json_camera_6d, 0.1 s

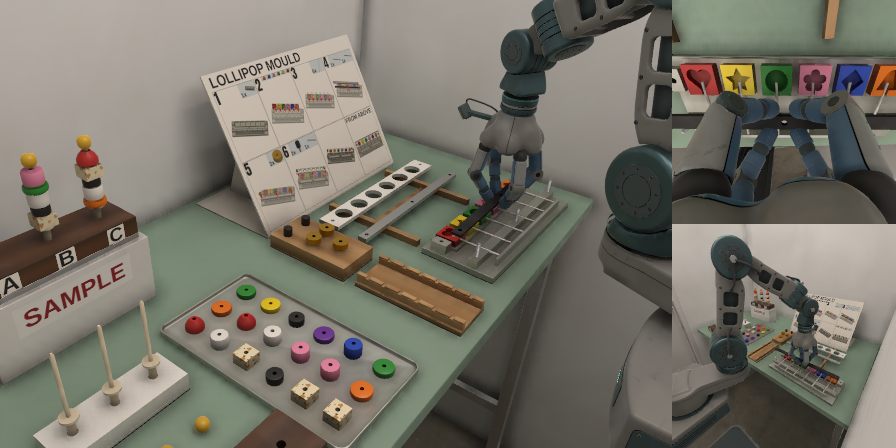R 302 -56 1087, -4 85 52, 99 -3 12, 25, tips 0 -21 157, 21 0 157, 0 24 157, -24 0 157. Base. Camera 1434, 4 -85 -52
{"arm": {"position": [0.302, -0.056, 1.087], "rotation": [-0.117, -0.520, 0.846, 0.992, -0.028, 0.120], "gripper": 0.025, "thumb": [0.000, -0.021, 0.157], "index": [0.021, 0.000, 0.157], "middle": [0.000, 0.024, 0.157], "ring": [-0.024, 0.000, 0.157]}, "base": [0.000, 0.000, 0.000]}

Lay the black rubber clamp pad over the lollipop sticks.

{"arm": {"position": [0.320, -0.053, 1.084], "rotation": [-0.110, -0.519, 0.847, 0.993, -0.024, 0.114], "gripper": 0.010, "thumb": [0.000, -0.011, 0.153], "index": [0.008, 0.000, 0.150], "middle": [-0.001, 0.009, 0.150], "ring": [-0.008, 0.000, 0.151]}, "base": [0.000, 0.000, 0.000]}
